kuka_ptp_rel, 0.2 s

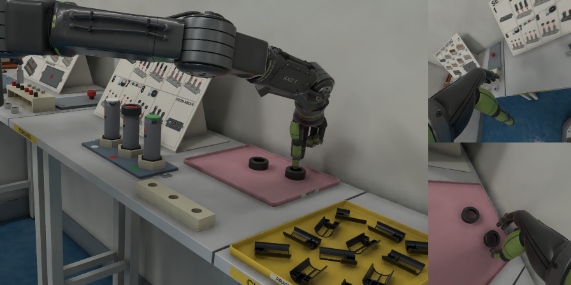R joints 87 69 -107 52 129 -45 -47, 533 -575 53, 0 0 -100, 97 25 0, 57, tips 15 11 124, 24 83 126, 6 83 125, -10 40 66, -22 39 60. L joints 87 67 -77 140 62 -86 72, 391 215 181, 0 -1 -100, -100 0 0, 96, tips 15 12 123, 21 -106 124, 4 -106 125, -13 -107 122, -28 -104 102. Torso joints 381. Base. Camera -523 -882 422, 85 42 -31, 46 -88 7

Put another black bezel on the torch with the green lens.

R: PTP_REL {A1 -0.95, A2 -0.53, A3 0.43, A4 -1.29, A5 0.99, A6 -0.08, A7 -1.17}
